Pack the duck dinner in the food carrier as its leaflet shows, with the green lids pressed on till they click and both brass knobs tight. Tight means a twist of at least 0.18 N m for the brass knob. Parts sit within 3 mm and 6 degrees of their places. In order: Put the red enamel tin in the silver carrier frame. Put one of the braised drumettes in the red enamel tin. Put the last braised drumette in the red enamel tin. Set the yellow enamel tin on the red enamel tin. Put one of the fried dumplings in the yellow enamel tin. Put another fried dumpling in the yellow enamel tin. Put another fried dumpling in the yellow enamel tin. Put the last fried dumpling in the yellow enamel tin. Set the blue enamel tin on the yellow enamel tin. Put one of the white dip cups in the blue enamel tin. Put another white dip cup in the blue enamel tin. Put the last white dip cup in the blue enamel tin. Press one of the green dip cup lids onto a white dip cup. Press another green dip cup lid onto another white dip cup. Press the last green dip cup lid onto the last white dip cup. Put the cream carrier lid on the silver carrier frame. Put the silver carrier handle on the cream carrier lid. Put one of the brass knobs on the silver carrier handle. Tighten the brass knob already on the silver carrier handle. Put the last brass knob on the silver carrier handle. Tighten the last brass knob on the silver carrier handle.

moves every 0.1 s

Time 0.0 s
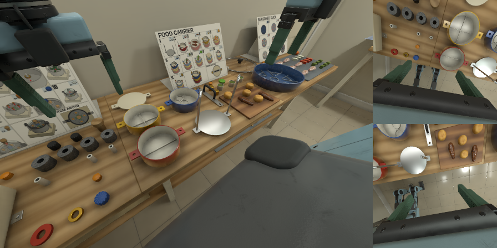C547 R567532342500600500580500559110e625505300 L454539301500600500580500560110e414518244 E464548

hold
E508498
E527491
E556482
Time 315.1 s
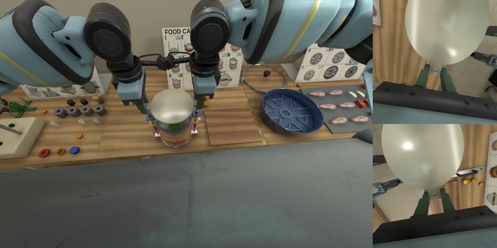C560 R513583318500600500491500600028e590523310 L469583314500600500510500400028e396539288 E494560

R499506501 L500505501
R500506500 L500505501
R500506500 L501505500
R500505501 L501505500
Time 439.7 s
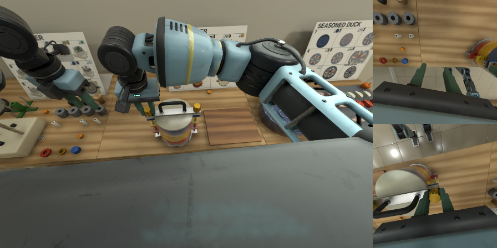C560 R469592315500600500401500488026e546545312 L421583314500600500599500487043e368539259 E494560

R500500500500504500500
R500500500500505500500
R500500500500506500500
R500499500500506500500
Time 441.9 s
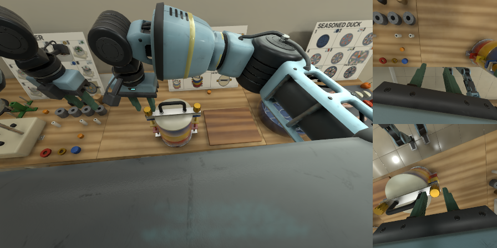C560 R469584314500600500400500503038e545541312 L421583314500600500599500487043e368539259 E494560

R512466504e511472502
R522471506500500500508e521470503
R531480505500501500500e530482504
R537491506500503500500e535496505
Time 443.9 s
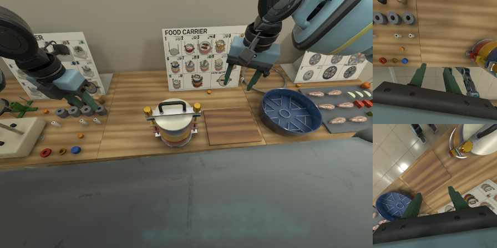C560 R546574330499600500406499535065e616534299 L421583314500600500599500487043e368539259 E494560

R524503505500503500500
R514501503500502500500
hold
R501500501500500499504
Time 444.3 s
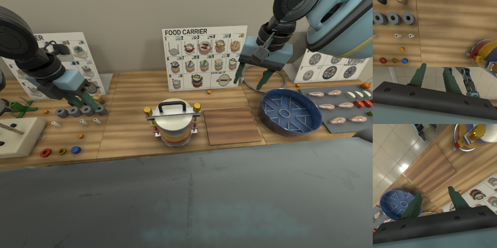C560 R553575332499600500408500538065e620535296 L421583314500600500599500487043e368539259 E494560

hold
R500500500500500500497
hold
hold
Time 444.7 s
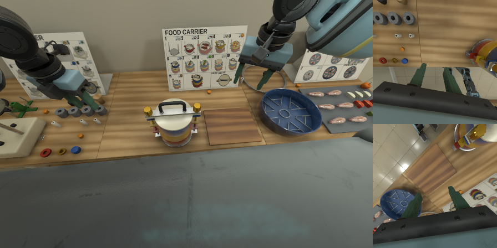C560 R554575332500600500407500538066e620535296 L421583314500600500599500487043e368539259 E494560

hold
hold
hold
hold
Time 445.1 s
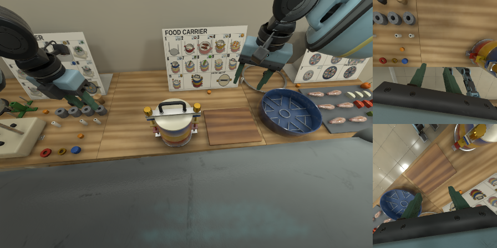C560 R554575332500600500407500538066e620535296 L421583314500600500599500487043e368539259 E494560

hold
hold
hold
hold
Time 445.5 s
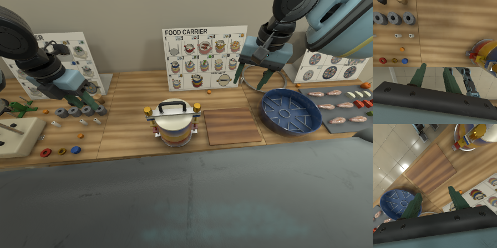C560 R554575332500600500407500538066e620535296 L421583314500600500599500487043e368539259 E494560

done
